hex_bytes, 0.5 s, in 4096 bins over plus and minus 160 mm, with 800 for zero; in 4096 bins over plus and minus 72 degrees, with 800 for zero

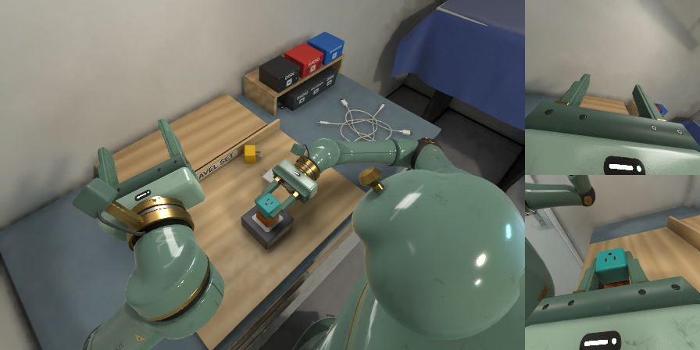R 19 619 372, -72 20 -67, -68 -1 73, 43. L -168 299 278, -42 0 91, 88 -22 41, 77. Base. Camera 737, 1 80 60, 100 -1 0

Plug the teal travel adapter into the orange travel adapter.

7BB7FC8107F38137FDB2A8008008008008008004CD800800800
